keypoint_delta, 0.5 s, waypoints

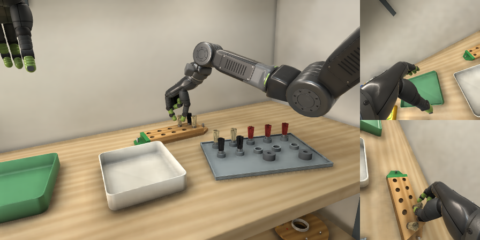R -23 264 778, 0 100 0, -90 0 43, 7, tips 16 32 125, 16 62 126, 7 45 62, -10 43 56, -22 42 51. L -279 34 460, 0 100 0, 57 0 -82, 96, tips 15 12 123, 21 -106 124, 4 -106 125, -13 -107 122, -28 -104 102. Camera 322, -2 33 94, 100 7 0

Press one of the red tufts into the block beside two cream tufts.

R500500500508500496492500504t499494500i499506500m500498511r500497510l501498508 L500500500500500500501500501
